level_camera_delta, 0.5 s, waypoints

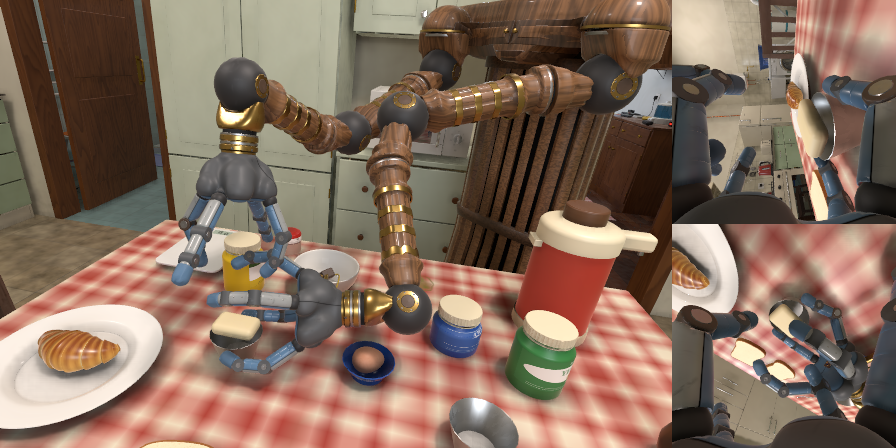R -152 323 552, -3 97 -24, 97 -2 -22, 95, tips 0 -57 179, 146 0 158, 0 57 179, -146 0 158. L -144 396 525, -99 11 7, 13 70 70, 133, tips 0 76 179, 77 0 179, 0 -77 179, -77 0 179. Camera 493, 2 40 92, 100 -6 0

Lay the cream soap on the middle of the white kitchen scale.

R504542489500500500501t500500500i501500500m500500500r499500500 L501507499500500500483t500495499i489500499m500511499r509501499
